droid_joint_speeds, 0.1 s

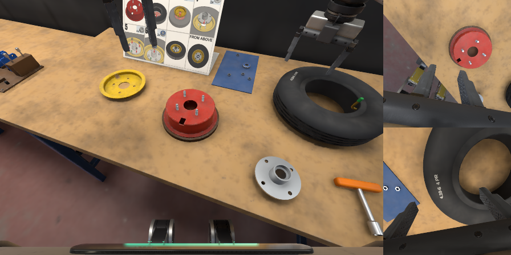R joints 91 44 -83 60 87 -98 54, 557 -356 142, -1 0 -100, -62 -78 0, 110. L joints 119 29 -94 95 -64 98 -90, 413 97 277, 0 0 -100, 40 -92 0, 40. Torso joints 354. Base. Head 0 54. Camera 114 0 417, 59 0 -81, 0 -100 0

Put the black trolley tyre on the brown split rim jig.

[-0.03, -0.09, 0.00, -0.16, -0.02, 0.04, -0.07, 0.00, -0.28, 0.25, -0.29, -0.24, -0.33, -0.21, 0.37, 0.64, 0.000, 0.000, 0.000, 0.00, 0.00, 0.00]
